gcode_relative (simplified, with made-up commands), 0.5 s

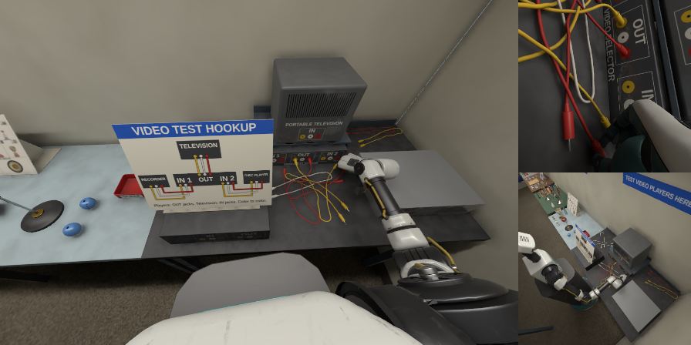R 510 -490 15, 32 -38 -87, 76 65 0, 2, tips 15 35 124, 16 59 125, 7 44 68, -10 41 60, -21 40 55. Base. Head -9 52. Camera 77 -17 661, 59 -9 -80, -15 -99 0

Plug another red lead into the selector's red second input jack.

G91 G1 X0.1 Y0.0 Z2.1 A0.0 B0.0 C0.0 S0.0
